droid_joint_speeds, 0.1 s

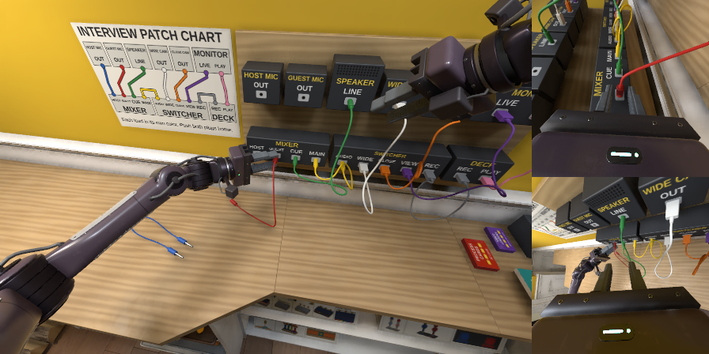R joints 120 74 -76 118 -79 18 -24, 488 -225 463, 57 42 -71, -2 -86 -52, 30. L joints 50 31 -56 78 -26 23 -45, 638 -44 235, 34 -94 -7, 3 8 -100, 27. Torso joints 740. Base. Head -2 44. Camera 138 -5 654, 72 -3 -70, -4 -100 0

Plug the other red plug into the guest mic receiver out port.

[0.00, 0.00, 0.00, 0.00, 0.00, 0.00, 0.01, 0.73, -0.09, 0.16, 0.05, 0.17, 0.00, 0.02, 0.03, 0.75, 0.000, 0.000, 0.000, 0.00, 0.00, 0.00]
